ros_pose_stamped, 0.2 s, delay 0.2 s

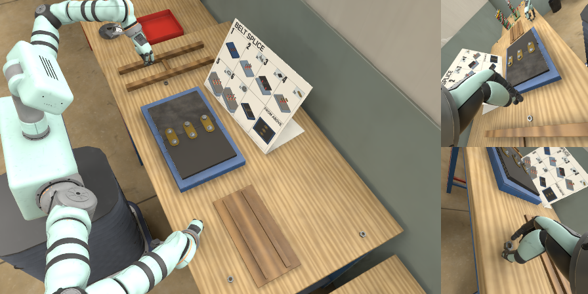R 375 -372 862, 0 0 -100, 77 64 0, 16, tips 13 19 104, 13 60 105, 5 36 62. L 470 270 1004, -1 1 -100, -42 91 1, 0, tips 11 -47 100, 16 -33 102, 4 -37 103. Base. Camera 290 -717 1887, 25 50 -83, 90 -44 0
right_pose: {position: {x: 0.3753, y: -0.3719, z: 0.8625}, orientation: {x: -0.426, y: -0.905, z: 0.002, w: 0.000}}
right_gripper: {position: 0.0162}
right_thumb: {thumb_x: 0.0127, thumb_y: 0.0192, thumb_z: 0.1043}
right_index: {index_x: 0.0126, index_y: 0.0595, index_z: 0.1053}
right_middle: {middle_x: 0.0051, middle_y: 0.0364, middle_z: 0.0625}
left_pose: {position: {x: 0.4703, y: 0.2699, z: 1.0042}, orientation: {x: 0.215, y: -0.976, z: -0.005, w: 0.004}}
left_gripper: {position: 0.0000}
left_thumb: {thumb_x: 0.0114, thumb_y: -0.0466, thumb_z: 0.0997}
left_index: {index_x: 0.0162, index_y: -0.0330, index_z: 0.1015}
left_middle: {middle_x: 0.0036, middle_y: -0.0367, middle_z: 0.1026}
base: {forward: 0.0000, left: 0.0000, turn_left: 0.000}

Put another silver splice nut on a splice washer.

right_pose: {position: {x: 0.3753, y: -0.3715, z: 0.8611}, orientation: {x: -0.426, y: -0.905, z: 0.002, w: 0.000}}
right_gripper: {position: 0.0086}
right_thumb: {thumb_x: 0.0127, thumb_y: 0.0242, thumb_z: 0.1043}
right_index: {index_x: 0.0126, index_y: 0.0542, index_z: 0.1052}
right_middle: {middle_x: 0.0051, middle_y: 0.0366, middle_z: 0.0627}
left_pose: {position: {x: 0.4704, y: 0.2702, z: 1.0039}, orientation: {x: 0.215, y: -0.977, z: -0.005, w: 0.005}}
left_thumb: {thumb_x: 0.0147, thumb_y: -0.0499, thumb_z: 0.0982}
left_index: {index_x: 0.0163, index_y: -0.0309, index_z: 0.1005}
left_middle: {middle_x: 0.0036, middle_y: -0.0366, middle_z: 0.1019}
